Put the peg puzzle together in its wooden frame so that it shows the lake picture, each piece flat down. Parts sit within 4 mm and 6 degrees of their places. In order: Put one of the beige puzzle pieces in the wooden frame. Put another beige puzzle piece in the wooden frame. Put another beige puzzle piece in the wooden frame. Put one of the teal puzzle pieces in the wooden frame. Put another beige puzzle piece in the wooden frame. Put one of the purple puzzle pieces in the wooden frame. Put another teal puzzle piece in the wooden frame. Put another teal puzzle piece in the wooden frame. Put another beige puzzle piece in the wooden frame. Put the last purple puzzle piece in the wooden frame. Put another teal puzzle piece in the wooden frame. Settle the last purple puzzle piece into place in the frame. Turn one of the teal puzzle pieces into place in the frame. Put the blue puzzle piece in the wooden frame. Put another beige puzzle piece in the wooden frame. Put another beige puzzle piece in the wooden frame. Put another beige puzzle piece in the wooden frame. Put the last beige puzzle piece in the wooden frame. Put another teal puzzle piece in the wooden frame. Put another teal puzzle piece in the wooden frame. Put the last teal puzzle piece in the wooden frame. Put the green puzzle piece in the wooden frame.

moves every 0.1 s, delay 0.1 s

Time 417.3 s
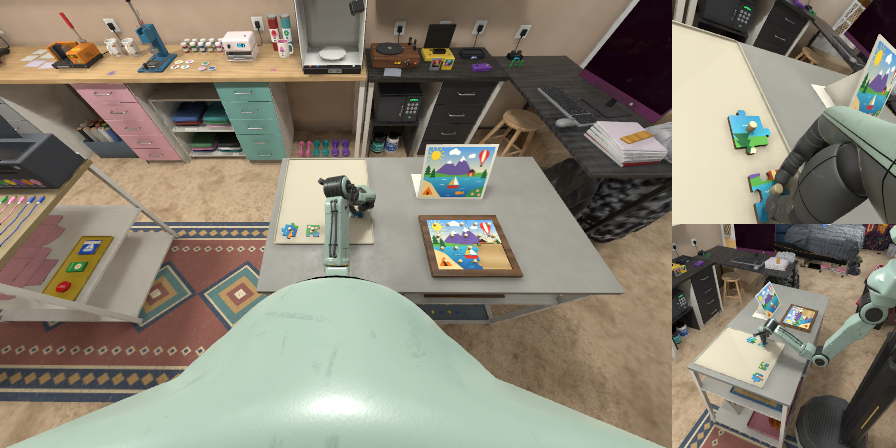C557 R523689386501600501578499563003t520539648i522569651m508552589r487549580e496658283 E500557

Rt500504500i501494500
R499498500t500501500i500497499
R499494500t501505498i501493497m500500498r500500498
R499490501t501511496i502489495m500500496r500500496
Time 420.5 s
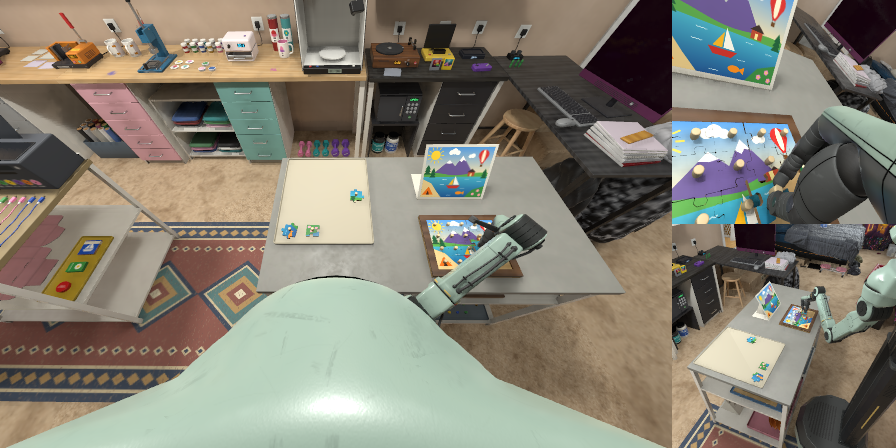C557 R633678342500600501571499571000t520541648i522565650m508554576r486552567e543650274 E500557

R515505499
R508508500
R502510500
R499510500
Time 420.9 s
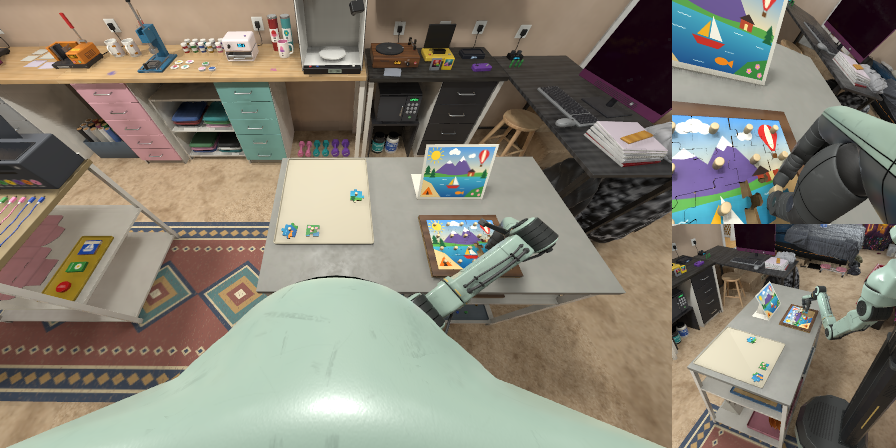C557 R637681342500600501570499571000t520541648i522565650m508554576r486552567e545648275 E500557

R498508500
R498506500
R498505500
hold
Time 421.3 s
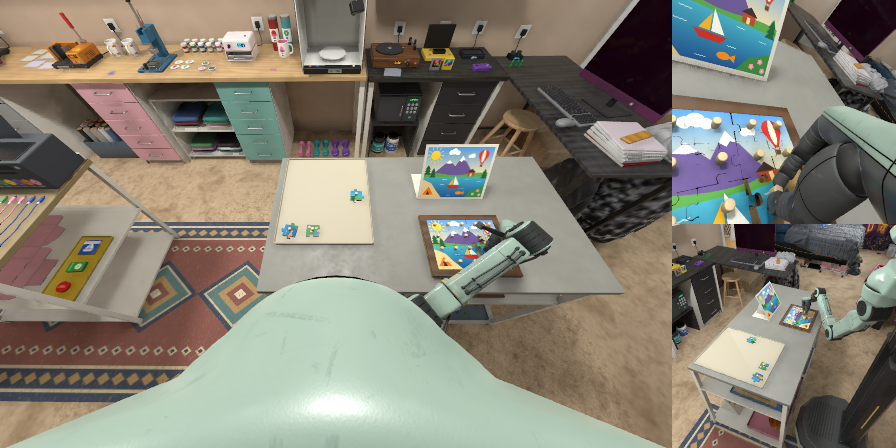C557 R637684342501600501570499571000t520541648i522565650m508554576r486552567e545649274 E500557

hold
R499500501
hold
hold
Rt504512497
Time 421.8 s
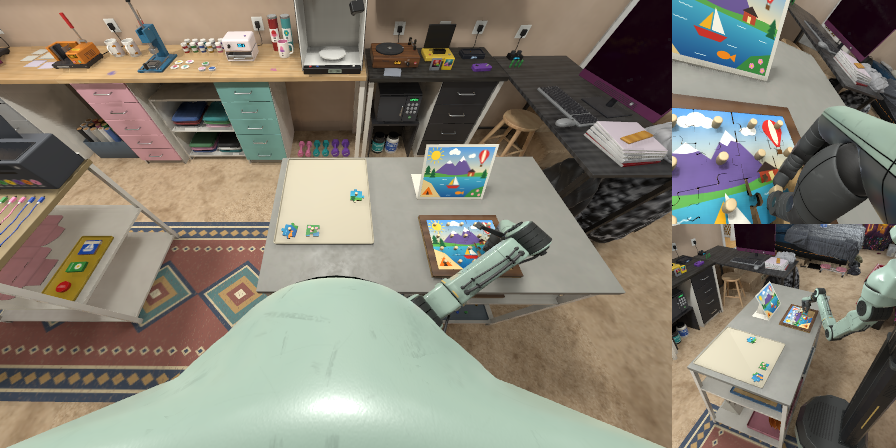C557 R637684342501600501570498571000t520541648i522565650m508554576r486552567e545649274 E500557

R499501500500501499500
R499501500500502499500
R498501500500503499500
R498501501500505499500
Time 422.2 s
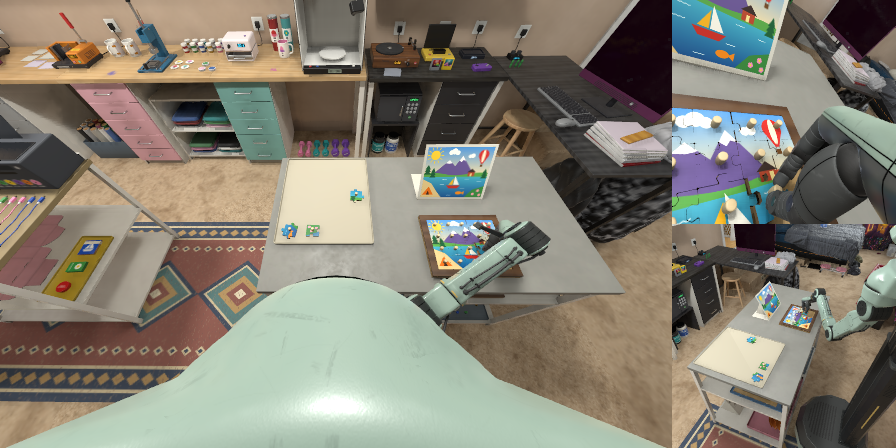C557 R638684342502600501571498570000t521541648i522565650m508554576r486552567e544649274 E500557

R499502501500505499500
R499501500500505499500
R498501500500504499500
hold
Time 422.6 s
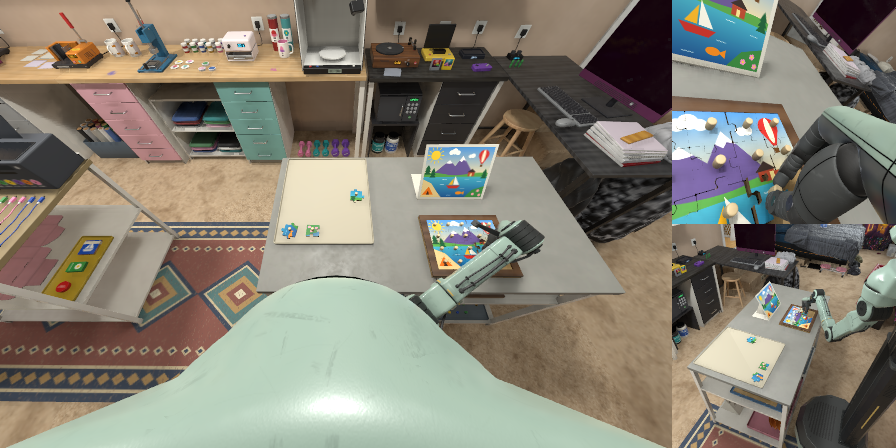C557 R638684342503600501576497564000t521541648i522565650m508554576r486552567e542650274 E500557

R498501500500501500500
R499501500500501500500
hold
hold
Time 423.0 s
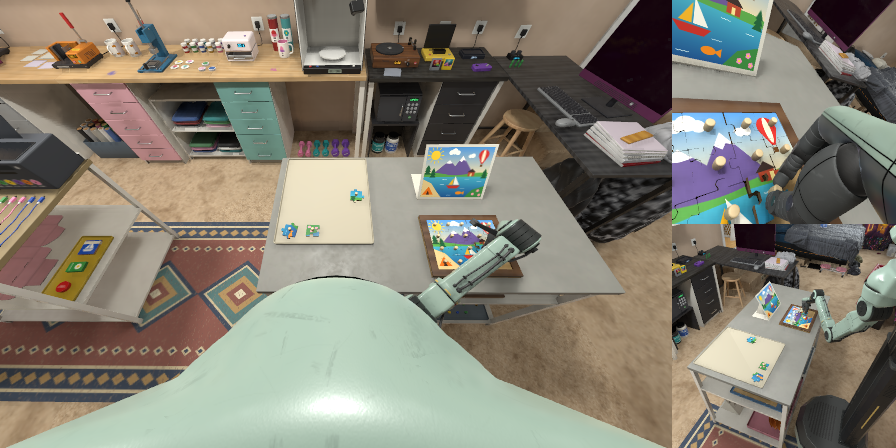C557 R638685342503600501578497563000t521541648i522565650m508554576r486552567e542650274 E500557

hold
hold
Rt501512496
hold
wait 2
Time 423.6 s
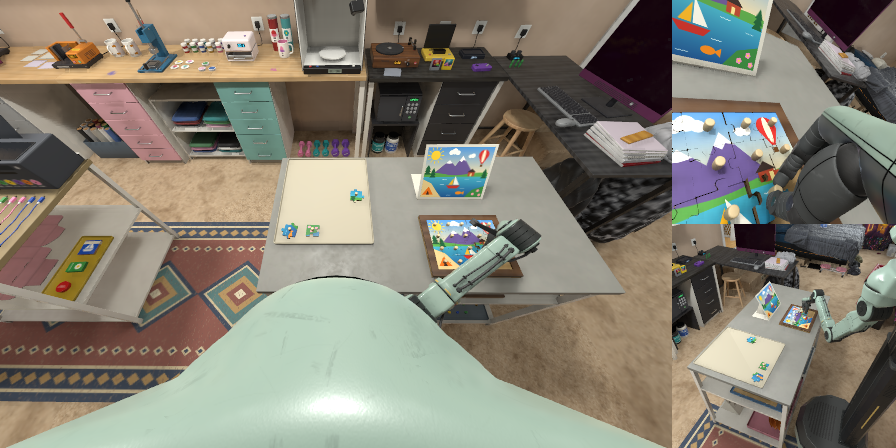C557 R638685342503600501578497563000t520541648i522565650m508554576r486552567e542650274 E500557

R498500500499499500500
R498500500499498500500
R499501500499498500500
R499501500499498501500
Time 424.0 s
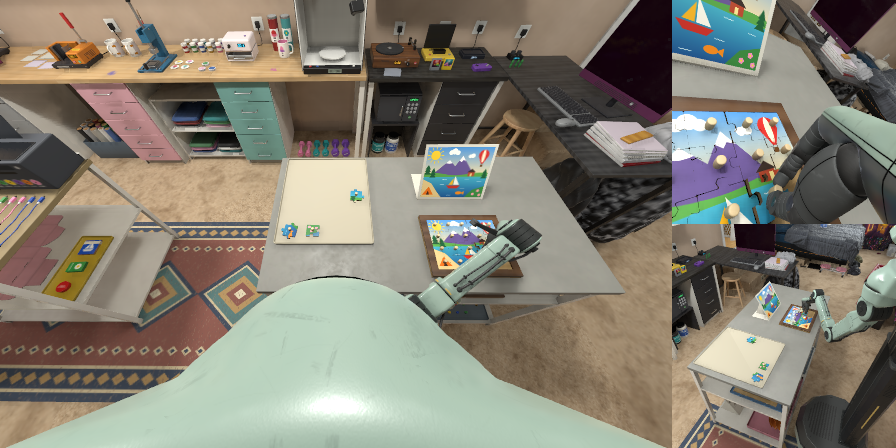C557 R638685341503600500576497565000t520541648i522565650m508554576r486552567e542650275 E500557

R499501500499498501500
R499500500499498500500
R498500500
R498500500500499500500
